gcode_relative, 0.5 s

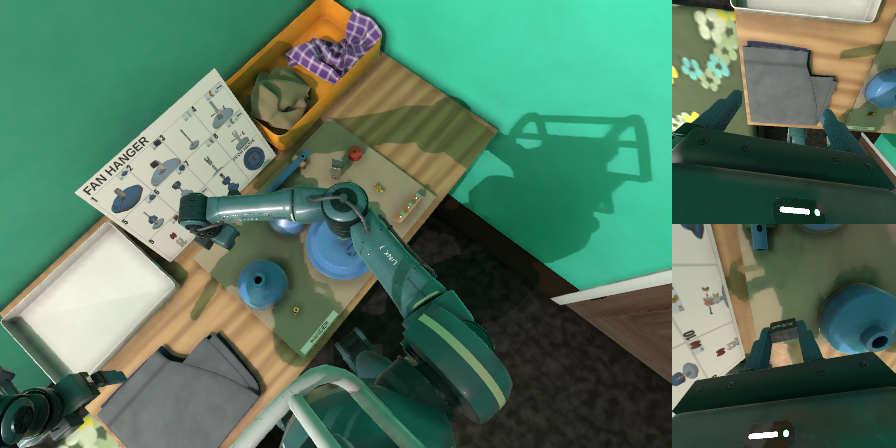R 558 -50 107, 0 1 -100, -93 -36 0, 35. L 406 304 274, 0 0 -100, 0 -100 0, 110. Base. Camera 181 -88 1059, 22 -20 -95, -66 -75 0

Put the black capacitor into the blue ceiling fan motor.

T1 G91 G1 X0.0 Y0.0 Z0.0 A0.0 B0.0 C0.0 S0.0
M100 (base) -5.1 -9.2 -1.3
